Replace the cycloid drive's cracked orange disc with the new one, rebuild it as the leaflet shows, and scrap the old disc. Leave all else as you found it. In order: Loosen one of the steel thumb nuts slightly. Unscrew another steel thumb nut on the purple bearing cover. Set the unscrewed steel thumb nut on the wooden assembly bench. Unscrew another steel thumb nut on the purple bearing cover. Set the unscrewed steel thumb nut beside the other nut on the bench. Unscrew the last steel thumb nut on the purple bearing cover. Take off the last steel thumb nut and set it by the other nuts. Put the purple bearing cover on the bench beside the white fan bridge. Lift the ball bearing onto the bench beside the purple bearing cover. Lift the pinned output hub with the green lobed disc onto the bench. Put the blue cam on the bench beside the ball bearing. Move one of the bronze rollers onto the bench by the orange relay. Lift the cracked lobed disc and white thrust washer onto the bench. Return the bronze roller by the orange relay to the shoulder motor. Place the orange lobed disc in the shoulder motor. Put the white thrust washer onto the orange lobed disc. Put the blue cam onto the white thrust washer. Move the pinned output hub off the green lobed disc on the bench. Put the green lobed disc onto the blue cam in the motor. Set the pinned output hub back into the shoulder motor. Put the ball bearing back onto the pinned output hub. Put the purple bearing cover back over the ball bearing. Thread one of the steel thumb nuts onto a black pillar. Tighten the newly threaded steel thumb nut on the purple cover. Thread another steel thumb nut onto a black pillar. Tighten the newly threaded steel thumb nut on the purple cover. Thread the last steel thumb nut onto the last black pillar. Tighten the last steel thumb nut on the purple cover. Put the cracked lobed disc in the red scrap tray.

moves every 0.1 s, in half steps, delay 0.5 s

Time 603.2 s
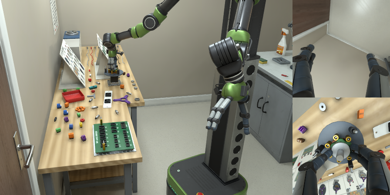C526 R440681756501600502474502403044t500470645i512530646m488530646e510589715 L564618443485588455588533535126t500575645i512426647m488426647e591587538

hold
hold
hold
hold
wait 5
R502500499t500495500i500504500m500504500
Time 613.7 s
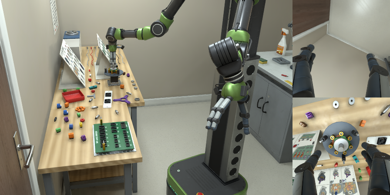C526 R440671757500600500510500401112t500435648i512563649m488564649e522598712 L564618443485588455588533535126t500575645i512426647m488426647e591587538

Rt500512500i500488500m500489500
Rt500511499i500489499m500490499
Rt500511500i500489500m500490500
Rt500511500i500489500m500489500
Rt500512500i500488500m500488500
Rt500511498i500488497m500489499
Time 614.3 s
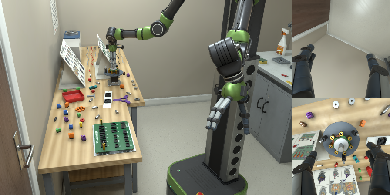C526 R440671757500600500510500401121t500430646i512568647m488568647e522598712 L564618443485588455588533535126t500575645i512426647m488426647e591587538

Rt500511493i500488493m500489494
Rt500512487i500487486m500488488
Rt500508492i500495495m500493494
Rt500504500i500499500m500498500
Rt500503495i500498495m500496493
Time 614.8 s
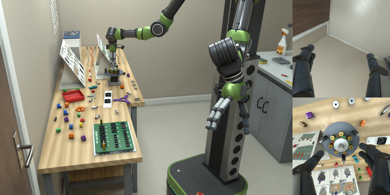C526 R440671757500600500510500401085t500449646i512550647m488551647e522598712 L564618443485588455588533535126t500575645i512426647m488426647e591587538

Rt500502499i500498498m500498499
Rt500500496i500499496m500500496
Rt500499500i500501500m500501500
Rt500503499i500498499m500498499
Rt500500499i500500499m500501500
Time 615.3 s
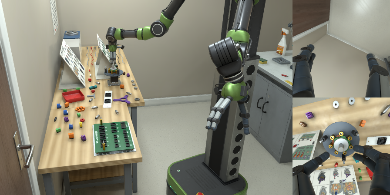C526 R440671757500600500510500401056t500464636i512536638m488537639e522598712 L564618443485588455588533535126t500575645i512426647m488426647e591587538

Rt500502499i500498500m500499500
Rt500504498i500497499m500497499
Rt500499500i500501500m500501500
Rt500501499i500499499m500499499
Rt500498499i500501498m500500497
Rt500500499i500500499m500500499
Rt500503498i500498499m500498499
Rt500499499i500501499m500500498
Rm500500498
